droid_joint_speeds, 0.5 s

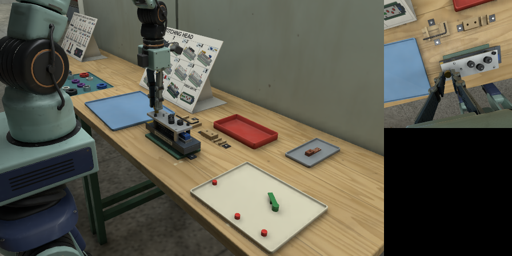R joints -21 25 3 119 -2 37 25, 413 166 119, 0 0 -100, 0 -100 0, 19. Torso joints 430. Base. Camera -107 -693 522, 55 71 -45, 79 -61 1

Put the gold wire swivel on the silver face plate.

[0.00, 0.05, 0.00, 0.01, 0.00, -0.06, 0.00, 0.88, 0.000, 0.000, 0.000, 0.000]
